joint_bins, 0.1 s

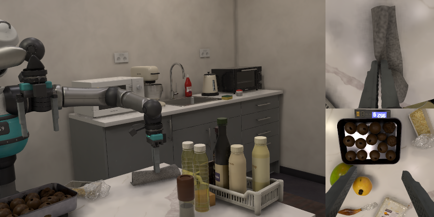R joints 111 9 -85 78 -71 102 -108, 398 44 275, 0 0 -100, 0 100 0, 80. L joints 72 76 -78 82 87 -83 78, 388 457 50, 3 0 -100, -95 30 -3, 4. Torso joints 267. Camera 1404 -276 470, -79 60 -15, 61 79 -5

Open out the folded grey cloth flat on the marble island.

128 128 128 128 128 128 128 255 129 113 126 110 124 121 125 11 128
